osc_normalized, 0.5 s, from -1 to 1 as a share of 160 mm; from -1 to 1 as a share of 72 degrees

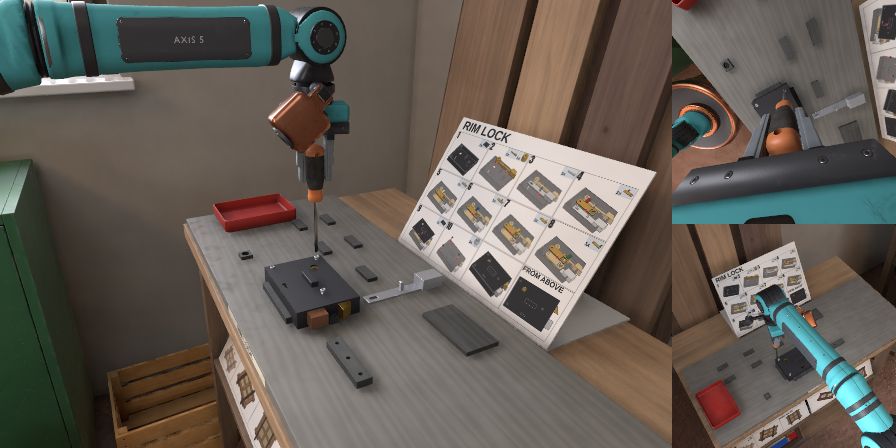R 752 43 215, 0 0 -100, 97 -22 0, 33. Camera 464 -708 478, 37 84 -41, 92 -40 0

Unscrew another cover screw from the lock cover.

[-0.015, -0.032, -0.020, 0.000, 0.000, 0.000, 0.58]
